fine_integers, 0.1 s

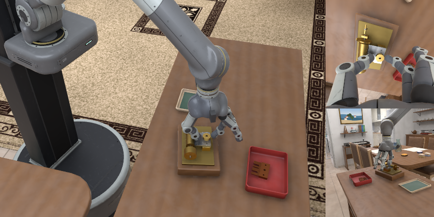R 711 4 92, 5 5 -100, 75 65 7, 29, tips 0 -28 175, 30 96 176, 0 24 177, -30 94 176. Camera 977 -684 898, -38 61 -69, 85 53 0
71104,391,9189,12917,28299,997,2872,0,-2770,17462,3035,9561,17627,0,2431,17739,-3034,9430,17649

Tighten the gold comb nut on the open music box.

71177,373,9110,9864,29588,1029,2995,0,-2896,17509,3034,9551,17635,0,2382,17720,-3034,9419,17657
